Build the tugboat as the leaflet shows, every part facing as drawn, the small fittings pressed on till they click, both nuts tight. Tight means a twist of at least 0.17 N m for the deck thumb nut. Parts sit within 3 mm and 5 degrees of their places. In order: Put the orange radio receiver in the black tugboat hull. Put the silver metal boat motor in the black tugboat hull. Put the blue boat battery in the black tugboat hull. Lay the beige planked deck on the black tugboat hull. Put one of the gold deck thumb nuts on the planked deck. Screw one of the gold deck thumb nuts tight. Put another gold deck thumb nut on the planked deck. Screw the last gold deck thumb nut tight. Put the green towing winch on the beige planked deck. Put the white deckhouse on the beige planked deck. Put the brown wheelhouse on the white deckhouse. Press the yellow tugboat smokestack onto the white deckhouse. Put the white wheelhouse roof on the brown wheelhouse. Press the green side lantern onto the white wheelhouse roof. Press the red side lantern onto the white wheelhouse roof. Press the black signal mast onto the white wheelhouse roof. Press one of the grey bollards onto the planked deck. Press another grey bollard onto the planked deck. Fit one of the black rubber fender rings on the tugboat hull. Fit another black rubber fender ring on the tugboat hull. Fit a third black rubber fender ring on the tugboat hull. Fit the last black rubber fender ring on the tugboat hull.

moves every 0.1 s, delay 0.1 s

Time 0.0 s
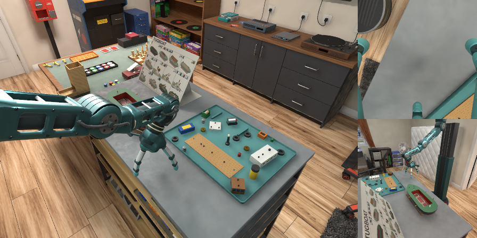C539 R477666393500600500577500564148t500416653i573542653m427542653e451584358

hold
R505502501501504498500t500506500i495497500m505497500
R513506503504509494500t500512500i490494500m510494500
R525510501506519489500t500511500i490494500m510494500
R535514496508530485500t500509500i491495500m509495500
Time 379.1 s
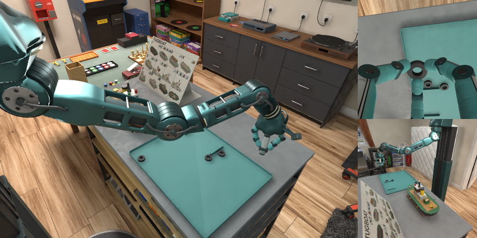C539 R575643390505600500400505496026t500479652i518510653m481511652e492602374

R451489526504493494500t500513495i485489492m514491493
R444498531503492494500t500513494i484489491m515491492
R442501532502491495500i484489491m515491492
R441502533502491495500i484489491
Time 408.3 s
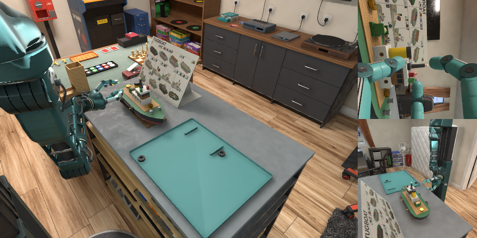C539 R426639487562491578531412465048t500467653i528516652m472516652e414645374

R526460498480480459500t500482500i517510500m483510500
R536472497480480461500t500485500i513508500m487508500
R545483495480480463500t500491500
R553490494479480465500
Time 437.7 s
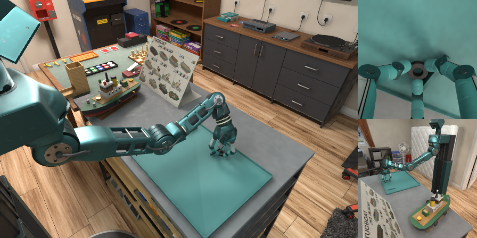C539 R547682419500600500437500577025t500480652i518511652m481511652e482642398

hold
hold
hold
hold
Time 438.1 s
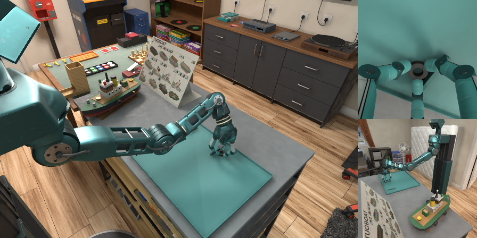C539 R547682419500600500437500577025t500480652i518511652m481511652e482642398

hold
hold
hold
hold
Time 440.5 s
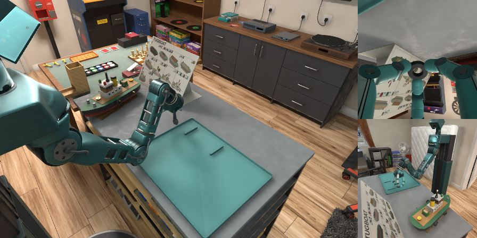C539 R487659478481567572409460512025t500480652i518510652m481511652e455663404

R455500546508488515500
R455500546506488516500
R455499546505488517500
R455499547503488517500
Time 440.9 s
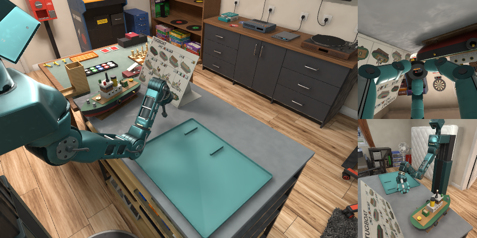C539 R467659497455552573419442491025t500480652i518510652m481511652e452660410

R456502546500488517500
R463510539498489516500
R472519530497490515500
R485523517497492511500
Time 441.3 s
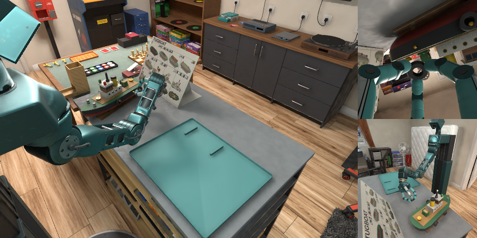C539 R448660515432537563438425478025t500480652i518510652m481511652e450650420

R495521507498495507500
R502513501
R502505499
hold
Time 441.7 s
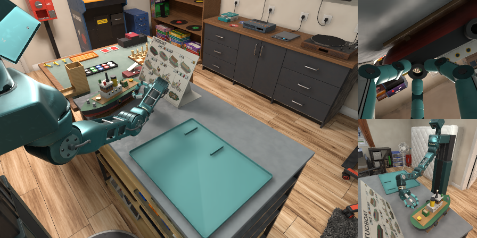C539 R444668520423530556449417475025t500480652i518510652m481511652e451644424

hold
hold
R497502503
R494503505499500500500
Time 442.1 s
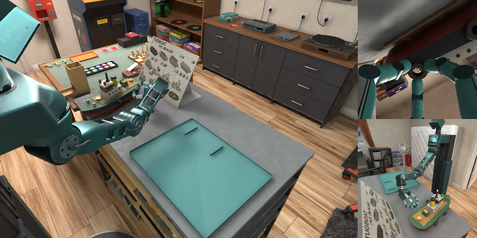C539 R444668520423530556449418475025t500480652i518510652m481511652e451644424

R491504507
R491504507
R492505505
R495505503
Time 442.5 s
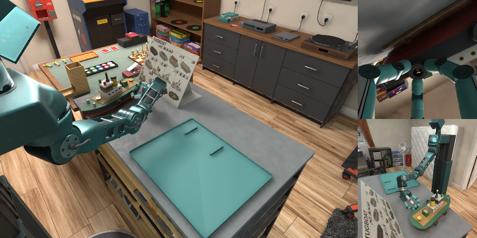C539 R441669522423531556449417476025t500480652i518510652m481511652e450642425

R498504502
Rt500509496i487493494m513493494
Rt500503499i495498498m504498498
Rt500499500i501500500m499500500
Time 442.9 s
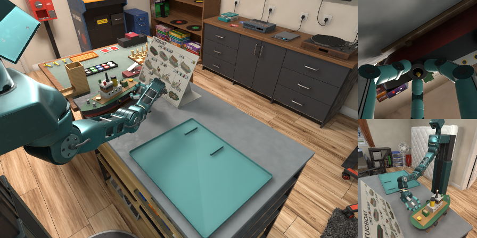C539 R440671523423531556449417476025t500480652i518511652m481511652e449642426

Rt500499500i501501500
Rt500498500i501501500m499501500
Rt500498500i502501500m498501500
Rt500495500i504502500m496502500
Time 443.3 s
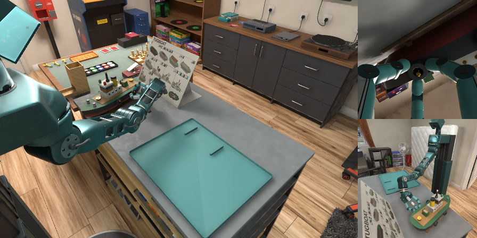C539 R440671523423531556449417476029t500478652i520512652m479512652e449642426

Ri504502500
Rt500496500
hold
R501499499
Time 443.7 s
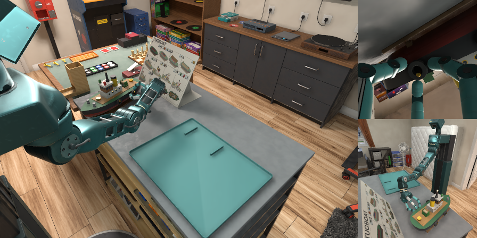C539 R440671523423531556449417476038t500473652i524514652m476514652e449642426

R505497497
R509495494
R511493492
R510493492
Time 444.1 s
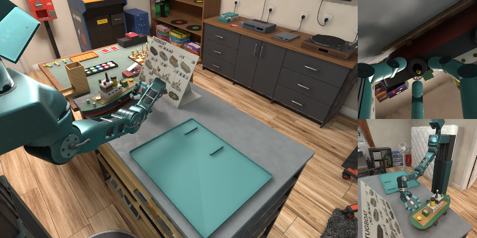C539 R442669522423531556449417476039t500472652i524514653m476514652e451643425

R506495495
hold
R500500500
hold
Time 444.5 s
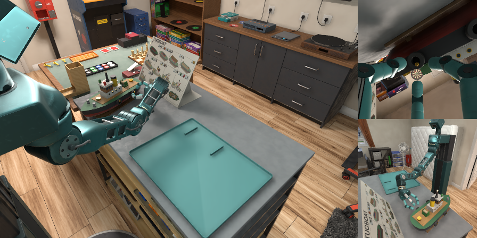C539 R444668520423531556449417476039t500472652i524514653m476514652e451643424

hold
hold
hold
hold
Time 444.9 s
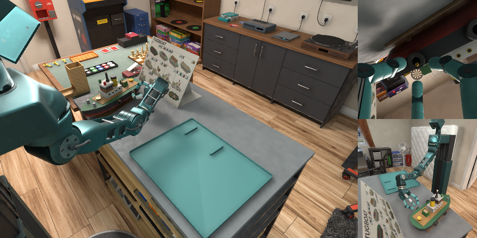C539 R444668520423531556449417476039t500472652i524514653m476514652e451643424

R500501499t500503500i497498500m503498500
R499502498t500509500i492495500m508496500
R498503497t500511500i490494500m510494500
R497504496t500501500i498499499m502499500
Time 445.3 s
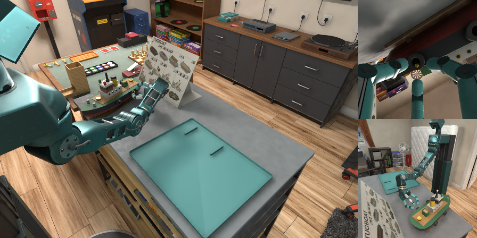C539 R444668519423531556449417476029t500477652i520512653m480512652e451644424

R496506495t500505498i492496497m507496497
R496507494t500504500i497498500m503498500
R496506495t500504499i496497499m505497499
R496505496t500506497i492495496m508495496
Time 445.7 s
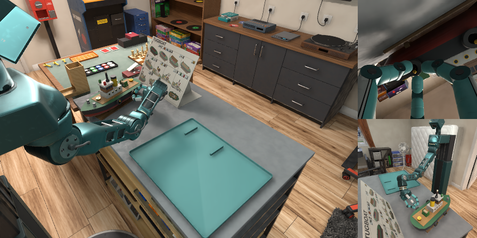C539 R442671517423531556449417476015t500484652i513508652m486508652e450648421

R495503499t500501501i500500501m501500501
R494502502t500502500i497498499m503498499
R492501504t500497502i504502503m496502503
R492500505t500501500i499499500m501499500
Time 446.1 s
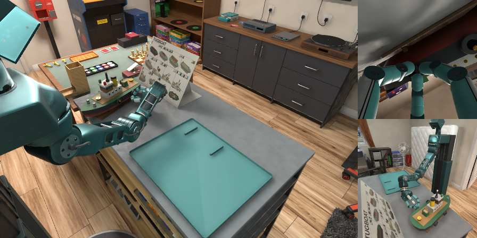C539 R440672518423531556449417476009t500486651i510506651m489506651e448649421

R494500504t500499501i503502502m497501502
R499499501t500496501i505503501m495503501
R504499498t500490501i510506501m490506501
R506499497t500487500i512507500m485509500
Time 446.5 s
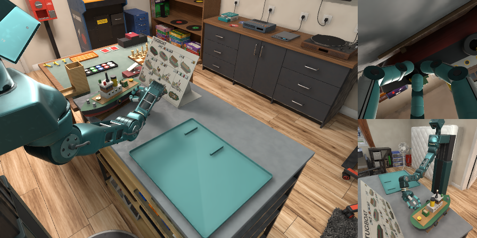C539 R439672518423531556449417476019t500481653i515509652m485509652e448649422

R507498499m485508500
R506496501m493504500
R506494503m499500500
R506493503
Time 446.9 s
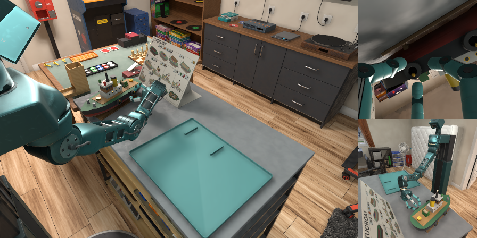C539 R441671518423531556449417476041t500472652i524514652m473516652e449648422

R507494503
R506495503
R505495503
R503497502
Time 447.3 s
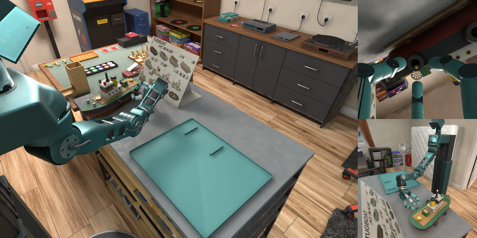C539 R444668520423531556449417476040t500472652i525514652m475514652e451644424

hold
hold
hold
hold
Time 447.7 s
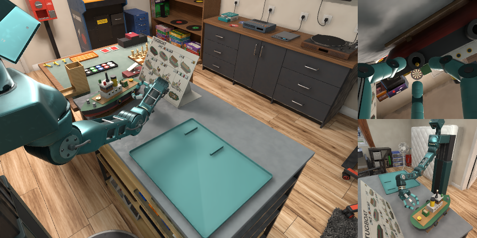C539 R445668520423531556449417476040t500472652i525514652m475514652e451643424

R500501500t500502500i498499500m501499500
R500502501t500508500i493496500m506496500
R501503501t500511500i490494500m509495500
R501504501t500511500i490494500m509495500
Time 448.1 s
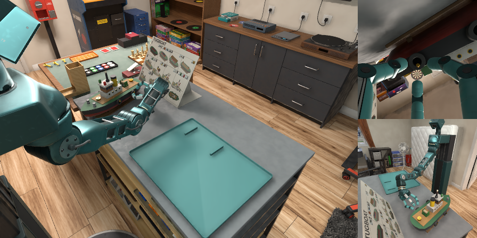C539 R445668520423531556449417476033t500476652i521512652m478513652e451643424

R501506501t500504500i496497500m504498500
R501506501t500503500i497498500m504498500
R501505501i498499499m501499500
R500505501t500505498i493496496m506496497
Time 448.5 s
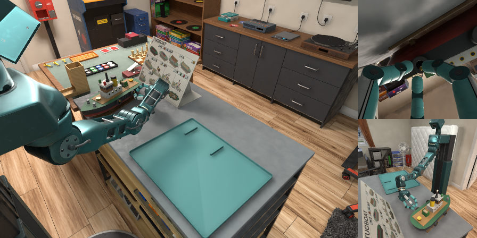C539 R445671521423531556449417476017t500484652i514508653m484509652e452642424

R498503503t500499500i499500500m500500501
R495502504t500504498i495497498m505497498
R493500506t500498501i503502502m499501501
R492500506t500501500i499499500m502499499
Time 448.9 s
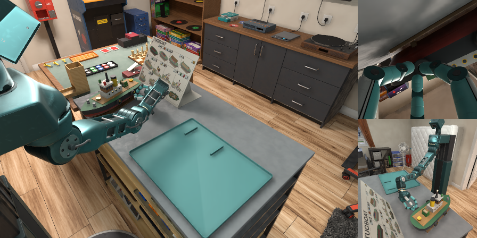C539 R444672522423531556449417476010t500487651i510506651m488507651e451641425

Rt500498502i503502502m499501502
Rt500495501i505503501m496502501
R503500498t500490501i510506501m490506501
R505499496t500487500i512507500m485509501
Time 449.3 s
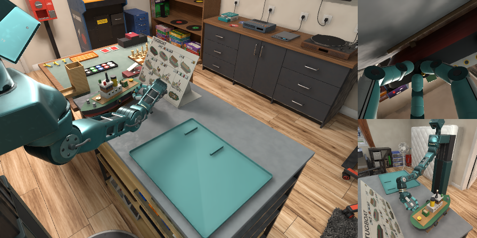C539 R443672523423531556449417476019t500481653i515509652m485509652e451640426

R505497495m488507501
R503496496m495503500
R502495497
R501494497
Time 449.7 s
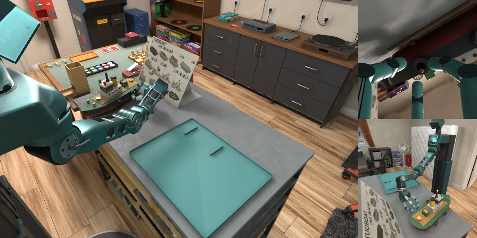C539 R444671521423531556449417476040t500472653i524514652m475515653e451642425

R501494497
R501495497
R501496498
R501497498
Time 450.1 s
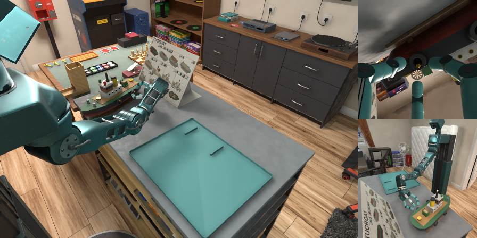C539 R444668520423531556449417476040t500472653i525514652m475514652e451643424

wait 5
R500499500
hold
hold
hold
R499499500
R499496500e500495500
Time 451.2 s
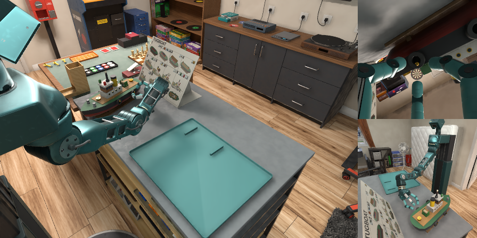C539 R445668520423531556449417476040t500472653i525514652m475514652e451643424

R500492500e500491500
R500487500e500486500
R500484500e500483500
R500479500e500479500
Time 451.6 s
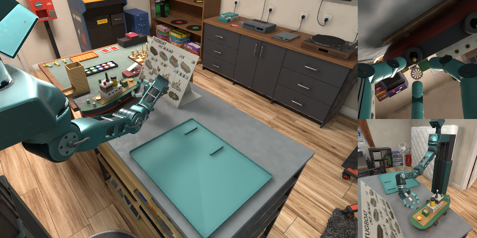C539 R444665520423531556449417476040t500472653i525514652m475514652e451640424

R500476500e500478500
R500472500e501477500
R500473500e500477500
R500477499e500478500
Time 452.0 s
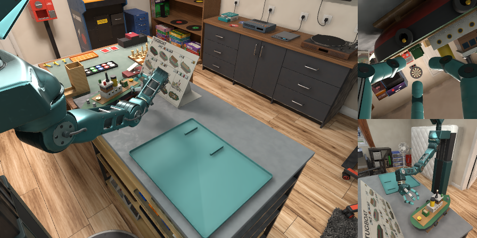C539 R444653520423531556449417476040t500472653i525514652m475514652e451628424

R500478499e500478500
R500478500e500477500
R500477500e500477500
R500477500e500477500
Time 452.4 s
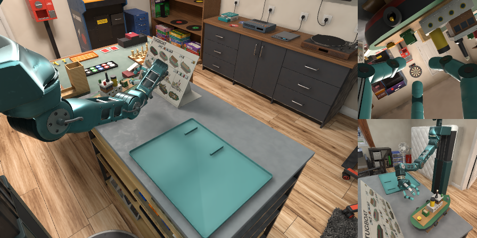C539 R444645520423531556449417476040t500472653i525514652m475514652e451621424

R500478500e500478500
R500478500e500478500
R500479500e500478500
R500478500e500478500
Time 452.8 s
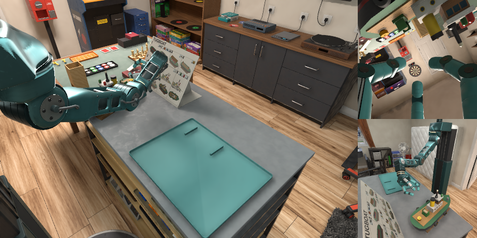C539 R444635520423531556449417476040t500472653i525514652m475514652e451612424

R500479500e500479500
R500479500e500479500
R500479500e500479500
R500479500e500479500
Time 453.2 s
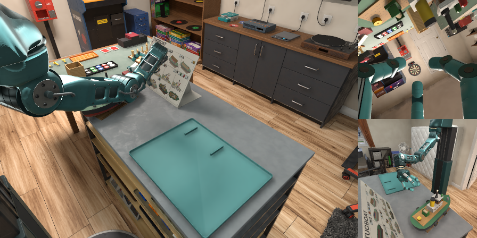C539 R444626520423531556449417476040t500472653i525514652m475514652e451603424

R500480499e500479500
R500478499e500478500
R500477500e500477500
R500477500e500477500
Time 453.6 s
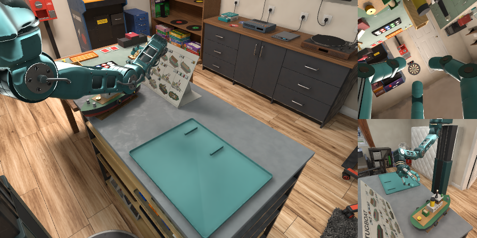C539 R444618520423531556449417476040t500472653i525514652m475514652e451594424

R500477500e500477500
R500477500e500477500
R500477500e500477500
R500477500e500477500
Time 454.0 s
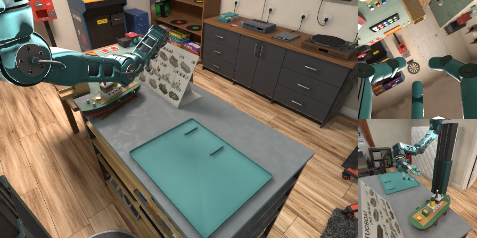C539 R444608520423531556449417476040t500472653i525514652m475514652e451584424

R500477500e500477500
R500479500e500478500
R500483500e500479500
R500488500e500483499
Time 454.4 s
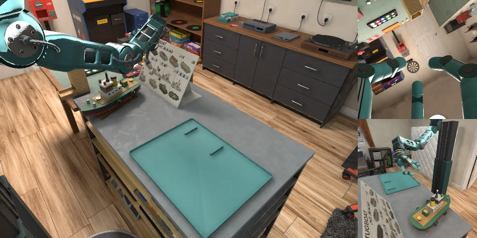C539 R444598520423531556449417476040t500472653i525514652m475514652e451575424

R500492500e500489499
hold
hold
hold
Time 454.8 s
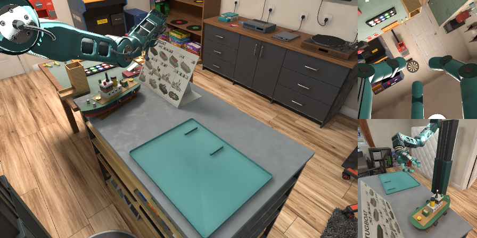C539 R444595520423531556449417476040t500472653i525514652m475514652e451570424

hold
R498498499499504504500t500498500i502501500m498501500
R495498499496510509500t500492500i507504500m493504500
R486503498492519516500t500490500i508505500m492505500
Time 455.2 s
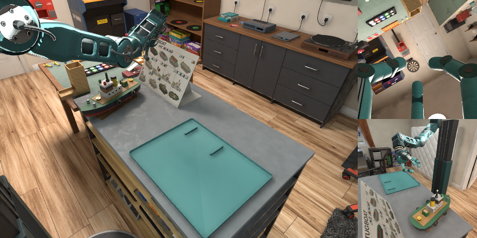C539 R444595520424530558450416477041t500471653i525514652m475515652e451571424

R476507499488526523500
R469512498485532528500
R466512499484535530500t500499500
R466512499483537531500
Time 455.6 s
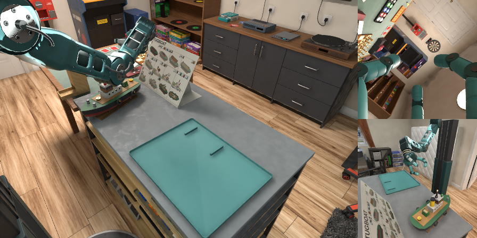C539 R436597520441520578474403505059t500462653i532519652m467519652e443585417

R467511500482537531500
R467511500481537531500
R467511500481537530500
R467511501480537529500
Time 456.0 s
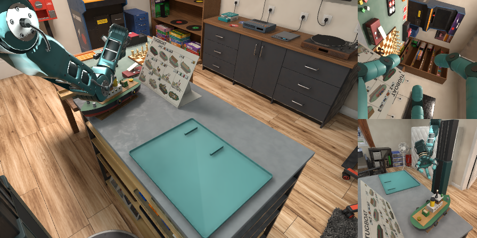C539 R423602521479524595527408529060t500461653i533519652m467519652e429594410

R468510502480537529500
R468510502479537529500
R468510501478537528500
R470509502479535526500
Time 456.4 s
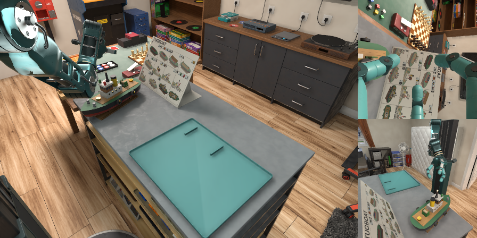C539 R410607521514549586575439523060t500461653i533519652m467519652e418592414

R474509502480531523500
R483507501485523517500
R491505500491515511500
R498504499496507506500
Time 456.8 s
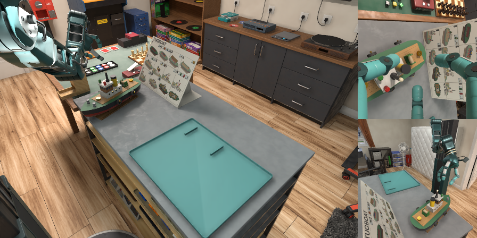C539 R400611522526576560595470497060t500461653i533519652m467519652e410581424

R500501499
R501499500500500500500
hold
hold
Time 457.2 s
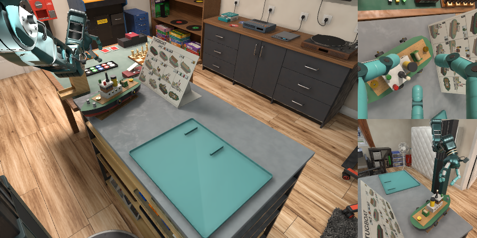C539 R399612521526579555596474492060t500461653i533519652m467519652e410579425

R505502494499502501500t500497500i503502500m498501500
R512504485499504502500t500492500i508504500m493504500
R523507472498507503500t500487500i512507500m488507500
R532510461497511504500t500483500i515509500m485509500
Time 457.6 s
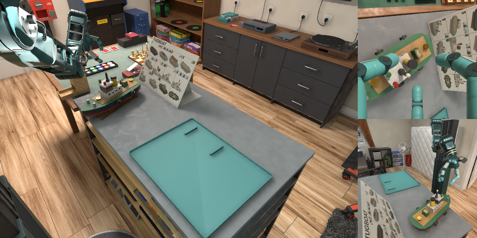C539 R401613519526580554596475489065t500459653i535520652m465520652e411582423

R538512453496513505500t500485500i513508500m487508500
R541514449495514505500t500491500
R541514448495515505500
R541515449495515505500
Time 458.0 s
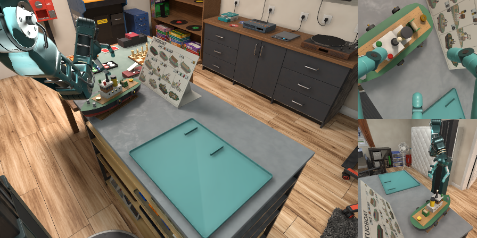C539 R416618500529584545595481474101t500441653i551529653m450529653e417595410

R541515448495515506500
R540515447495515506500
R539516447496515506500
R538518446496515505500
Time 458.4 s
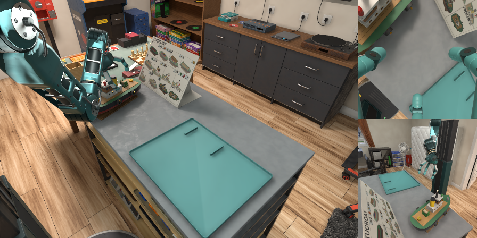C539 R432624478530589534589487456103t500440653i552530652m448530652e424605395

R536519445496515506500
R533520445496515506500
R531521444496515506500
R530522444496515506500
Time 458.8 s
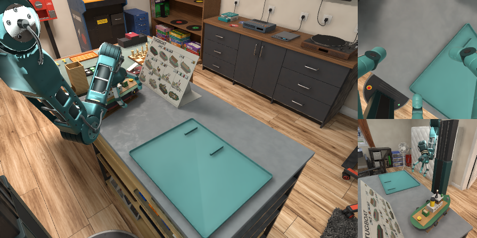C539 R448633452527594522577493437103t500440653i552530652m448530652e426612373

R528523443496515506500
R526524443496515506500
R524524443497514506500
R524525442497514506500
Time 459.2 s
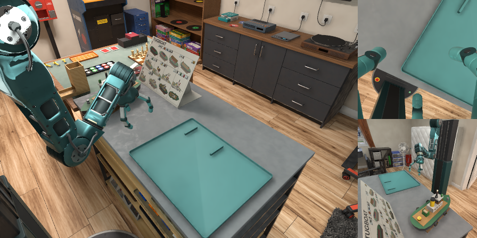C539 R458641430522597514564496424103t500440653i552530652m448530652e422614361

R523526442497515506500
R523526442497515506500
R523526442497514506500
R522527442497514506500
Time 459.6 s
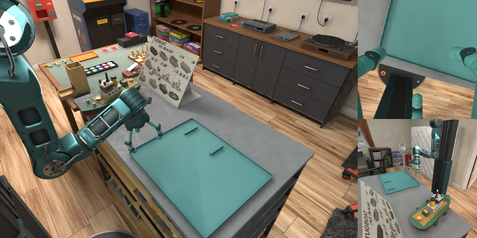C539 R467652406515599507547500412103t500440653i552530652m448530652e413614353

R518529442497514506500
R513530442497514506500
R507531444497514506500
R503531450497512506500
